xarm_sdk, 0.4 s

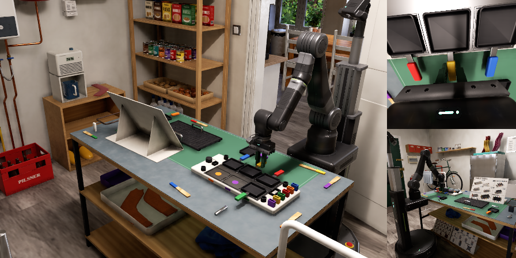R 456 -89 51, 0 0 -100, 0 -100 0, 19. Base. Camera 1712 745 875, -64 -65 -40, -71 70 1
arm.set_servo_cartesian([456.0, -89.3, 51.3, 179.9, -0.1, -0.2])
arm.set_gripper_position(149)
base.move(0.0, 0.0, 0.0)

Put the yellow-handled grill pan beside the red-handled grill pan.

arm.set_servo_cartesian([456.2, -88.8, 48.1, 179.9, -0.2, -0.2])
arm.set_gripper_position(3)
